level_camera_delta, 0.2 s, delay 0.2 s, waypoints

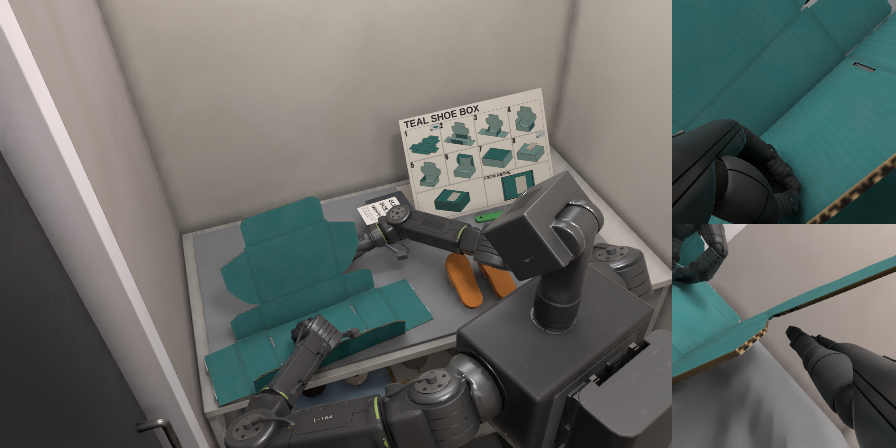R -93 1165 1123, -55 83 -11, -77 -55 -32, 23, tips 47 87 63, 22 120 81, 4 126 89, -15 122 82, -33 103 72. L -153 1177 888, -3 100 6, 40 6 -91, 0, tips 13 -37 102, 18 -45 104, 4 -46 104, -10 -48 103, -23 -50 92. Base. Camera 1203, -6 67 74, 100 9 0

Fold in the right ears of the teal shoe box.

R539504501496507486499t500500500i500500499m500503496r500500500l500500499 L500505500500500500501t501501501i500500500m500500500r500500500l500500500 B500500500
